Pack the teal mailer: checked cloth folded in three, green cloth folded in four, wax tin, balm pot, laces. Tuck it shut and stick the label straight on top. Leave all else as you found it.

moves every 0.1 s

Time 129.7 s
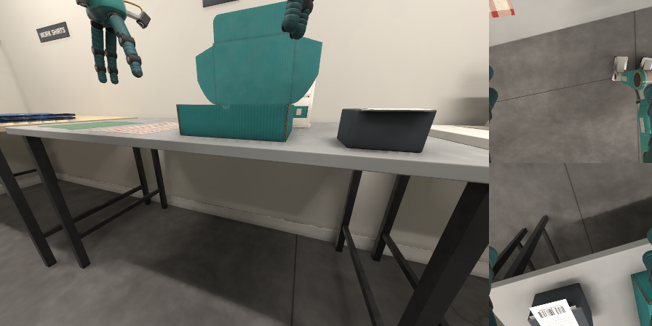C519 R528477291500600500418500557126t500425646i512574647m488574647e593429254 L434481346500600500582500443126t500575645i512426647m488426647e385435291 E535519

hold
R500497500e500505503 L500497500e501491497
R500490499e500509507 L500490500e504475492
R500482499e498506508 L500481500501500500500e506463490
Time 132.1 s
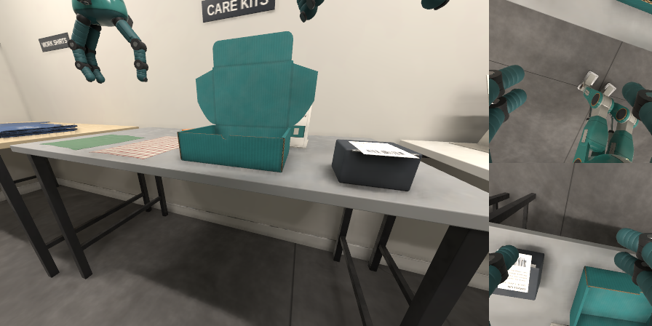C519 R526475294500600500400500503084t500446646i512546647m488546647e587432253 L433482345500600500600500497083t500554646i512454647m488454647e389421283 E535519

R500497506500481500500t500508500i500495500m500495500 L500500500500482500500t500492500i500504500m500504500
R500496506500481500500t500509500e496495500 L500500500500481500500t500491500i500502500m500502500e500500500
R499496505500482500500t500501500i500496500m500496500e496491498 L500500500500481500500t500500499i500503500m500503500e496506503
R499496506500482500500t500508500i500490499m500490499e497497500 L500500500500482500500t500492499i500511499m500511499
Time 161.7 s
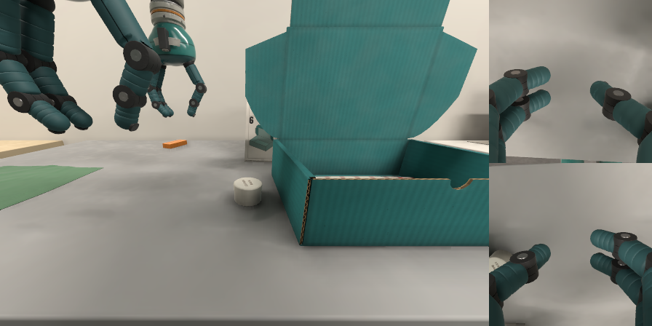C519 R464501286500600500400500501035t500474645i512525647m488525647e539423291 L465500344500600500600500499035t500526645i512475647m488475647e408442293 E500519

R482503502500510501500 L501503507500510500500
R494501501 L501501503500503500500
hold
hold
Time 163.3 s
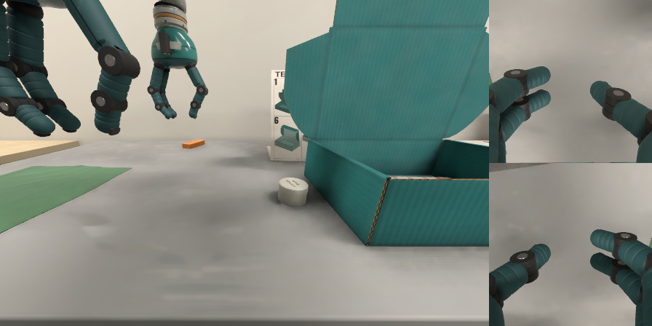C519 R461501287499600500400499507035t500474645i512525647m488525647e536424290 L465501345500600500600500493035t500526645i512475647m488475647e411443294 E500519

B500533500
B500535500
B500537500
B500538500
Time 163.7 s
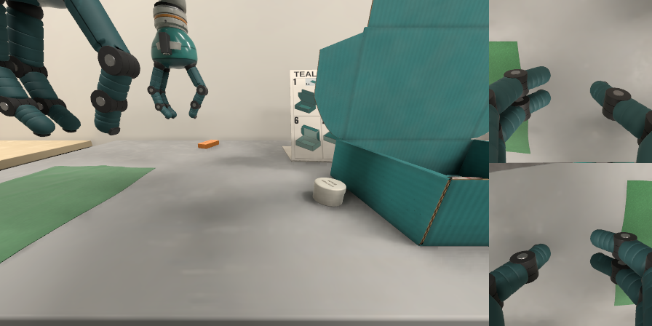C519 R461501287499600500400499507035t500474645i512525647m488525647e537424290 L465501345500600500600500493035t500526645i512475647m488475647e412443294 E500519

B500538499
B501539499
B501538500
B500538500
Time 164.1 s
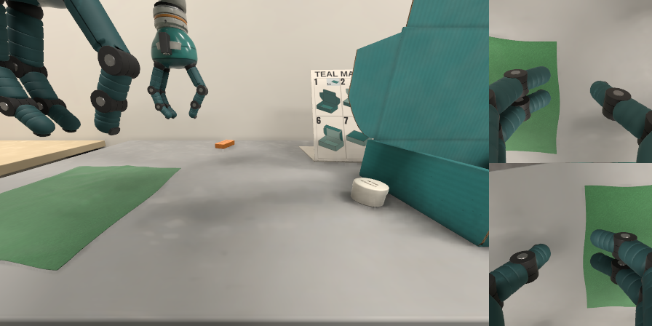C519 R461501287499600500400499507035t500474645i512525647m488525647e537424290 L465501345500600500600500493035t500526645i512475647m488475647e412443294 E500519

B500538500
B500537500
B500536500
B500534500
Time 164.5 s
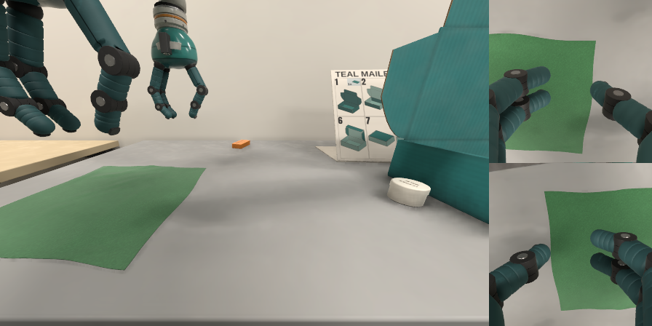C519 R461501287499600500400499507035t500474645i512525647m488525647e535424290 L465501345500600500600500493035t500526645i512475647m488475647e410443294 E500519

B500533500
B500531500
B500528500
B500525500
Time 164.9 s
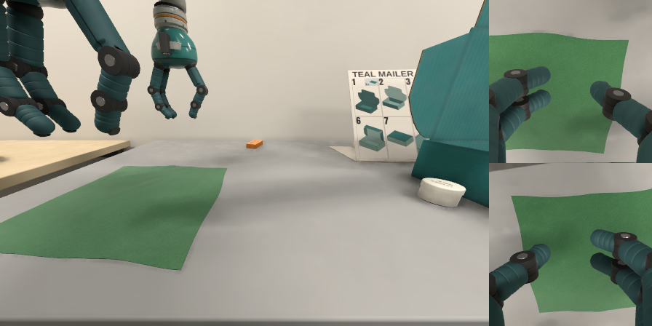C519 R461501287499600500400499507035t500474645i512525647m488525647e536424290 L465501345500600500600500493035t500526645i512475647m488475647e411443294 E500519

B500523500
B500521500
B500517500
B500514500
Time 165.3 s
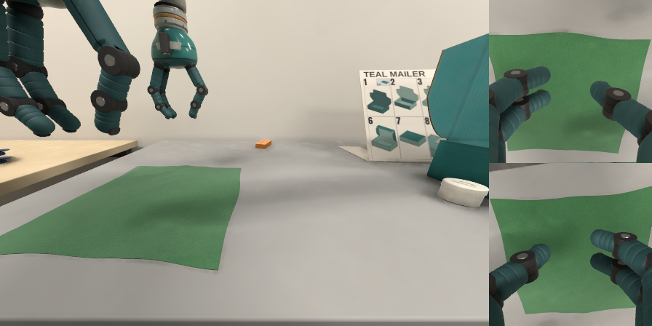C519 R461501287499600500400499507035t500474645i512525647m488525647e536424290 L465501345500600500600500493035t500526645i512475647m488475647e411443294 E500519

B500510500
B500507500
hold
hold
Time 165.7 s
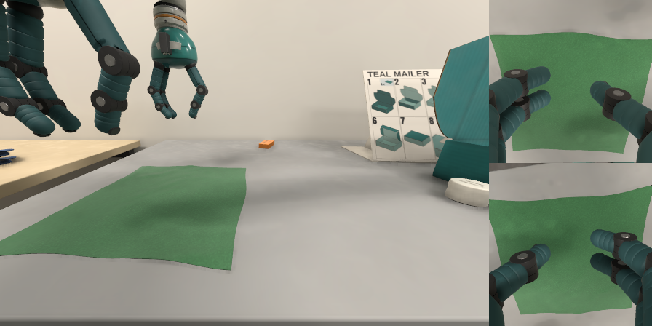C519 R461501287499600500400499507035t500474645i512525647m488525647e535424290 L465501345500600500600500493035t500526645i512475647m488475647e410443294 E500519

hold
R501504499 L502504501
R501520498 L504520505
R502537497500500499500 L507537507
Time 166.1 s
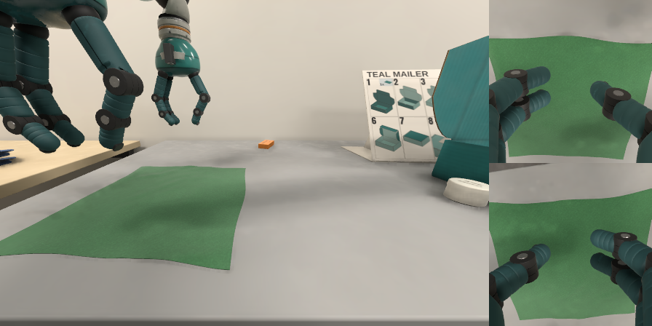C519 R462507286499600500400499507035t500474645i512525647m488525647e534426291 L467507346500600500600500493035t500526645i512475647m488475647e411445295 E500519

R502547498 L505547505
R501549499 L502549502
R500541499 L500542500
R500532500 L500532500
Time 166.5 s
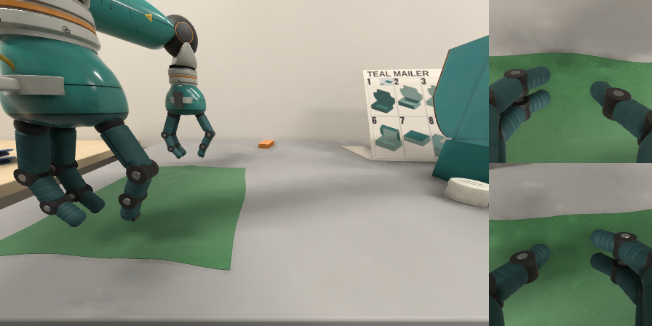C519 R462526286500600500400500507035t500474645i512525647m488525647e531437294 L467526347500600500600500494035t500526645i512475647m488475647e412455298 E500519

R500522500 L500521500
R500514500 L500515500
R500508500 L500509500
R500505500 L500505500
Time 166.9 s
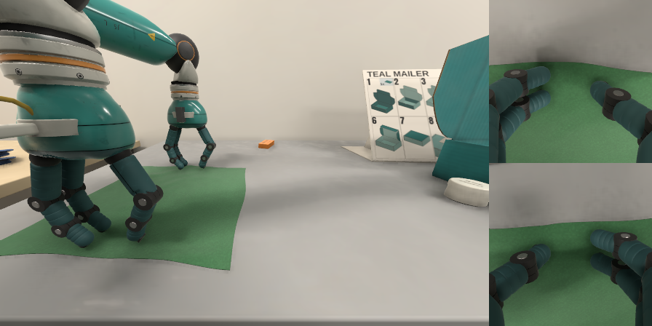C519 R462532286500600500400500507035t500474645i512525647m488525647e529441295 L468532347500600500600500494035t500526645i512475647m488475647e412459298 E500519

R500503500 L500503500
R500503500 L500503500
R500503500 L500503500
L500504500
R501502500
